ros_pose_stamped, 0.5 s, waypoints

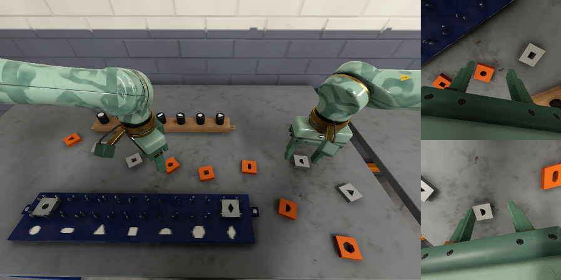R 447 -247 60, 0 1 -100, 16 99 1, 60. L 434 150 62, -1 1 -100, 70 72 0, 60. Base. Head 0 49. Camera 173 -1 441, 66 0 -75, 0 -100 0
right_pose: {position: {x: 0.4465, y: -0.2475, z: 0.0604}, orientation: {x: -0.080, y: -0.997, z: -0.004, w: 0.000}}
right_gripper: {position: 0.0598}
left_pose: {position: {x: 0.4341, y: 0.1500, z: 0.0620}, orientation: {x: -0.377, y: -0.926, z: -0.002, w: 0.004}}
left_gripper: {position: 0.0599}
base: {forward: 0.0000, left: 0.0000, turn_left: 0.000}
head: {pan: 0.001, tilt: 0.851}

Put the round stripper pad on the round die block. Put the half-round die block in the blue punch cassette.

right_pose: {position: {x: 0.4643, y: -0.2736, z: 0.0327}, orientation: {x: -0.091, y: -0.996, z: -0.002, w: -0.001}}
left_pose: {position: {x: 0.4505, y: 0.1187, z: 0.0331}, orientation: {x: -0.423, y: -0.906, z: 0.003, w: 0.000}}
base: {forward: 0.0002, left: 0.0001, turn_left: 0.000}
head: {pan: 0.004, tilt: 0.851}
